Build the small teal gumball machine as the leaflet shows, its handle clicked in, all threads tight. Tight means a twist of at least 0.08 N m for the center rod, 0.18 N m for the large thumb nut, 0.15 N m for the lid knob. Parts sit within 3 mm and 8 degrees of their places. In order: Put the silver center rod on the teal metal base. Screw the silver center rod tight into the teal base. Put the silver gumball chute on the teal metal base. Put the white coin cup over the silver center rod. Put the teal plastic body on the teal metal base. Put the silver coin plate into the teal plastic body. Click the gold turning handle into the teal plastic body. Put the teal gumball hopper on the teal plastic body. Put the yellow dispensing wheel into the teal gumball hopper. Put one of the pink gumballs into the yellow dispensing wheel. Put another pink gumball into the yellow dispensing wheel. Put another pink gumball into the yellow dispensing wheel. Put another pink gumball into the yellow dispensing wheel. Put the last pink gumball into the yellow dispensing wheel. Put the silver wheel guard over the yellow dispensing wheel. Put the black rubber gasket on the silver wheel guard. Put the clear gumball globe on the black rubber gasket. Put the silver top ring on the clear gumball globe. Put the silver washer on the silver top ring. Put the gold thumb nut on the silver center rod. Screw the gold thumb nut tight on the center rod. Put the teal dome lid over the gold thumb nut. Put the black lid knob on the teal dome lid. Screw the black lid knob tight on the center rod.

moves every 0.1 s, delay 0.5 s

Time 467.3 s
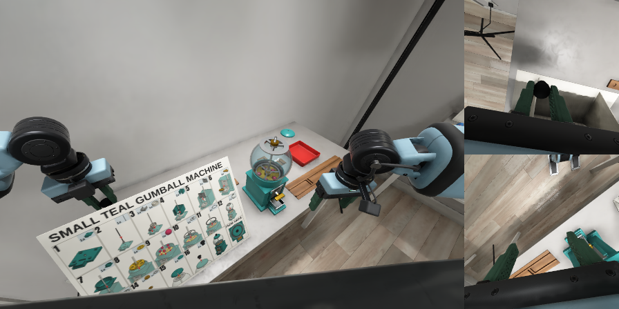C542 R572607310500600500400500492084e637540271 L414593308499600500584500555026e361544253

L500469500
L500478500
L500486500
hold
L500499500
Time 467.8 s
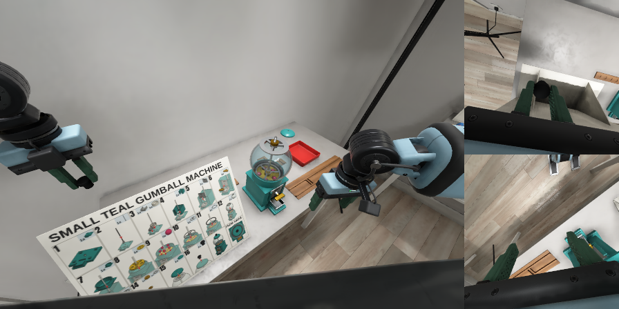C542 R572607310500600500400500492084e637540271 L414570308499600500584500555026e363536255

hold
hold
B500499500
B500497502
B501495504
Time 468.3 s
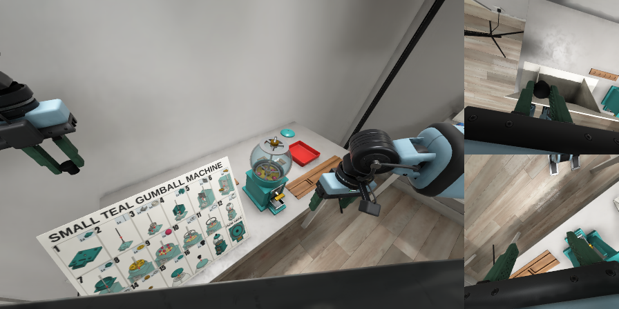C542 R572607310500600500400500492084e637540271 L414561308499600500584501555026e364534257

B502492506
B502489507
B502486509
B503484511
B503482513
B504479515
B504476516
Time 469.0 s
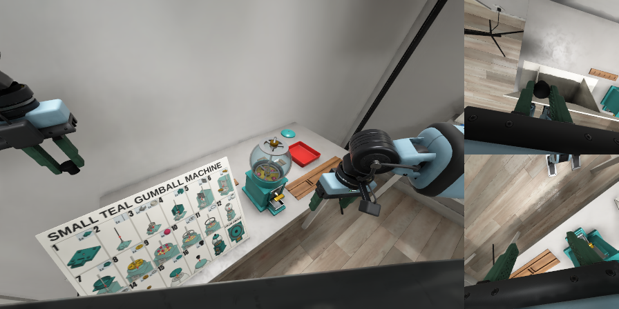C542 R572607310500600500400500492084e637540270 L414562308499600500584501555026e364534257

B505474517
B505473519
B505471521
B505469522
B506467523
